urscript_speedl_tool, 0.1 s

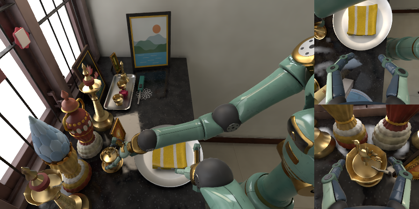R -171 581 311, -81 59 1, 1 0 100, 73, tips 0 -42 97, 0 41 97. L 80 480 209, -10 89 44, 99 14 -4, 40, tips 0 25 96, 0 -25 97. Camera 644, -1 72 69, 100 1 0

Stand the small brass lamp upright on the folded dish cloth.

speedl(in_tool([0.000, 0.000, 0.000, 0.00, 0.00, 0.00]), a=5) # right
rq_move(103) # right
set_thumb([0.000, 0.000, 0.000]) # right
set_index([0.000, 0.000, 0.000]) # right
speedl(in_tool([0.000, 0.000, 0.000, 0.00, 0.00, 0.00]), a=5) # left
rq_move(132) # left
set_thumb([0.000, 0.000, 0.000]) # left
set_index([0.000, 0.000, 0.000]) # left
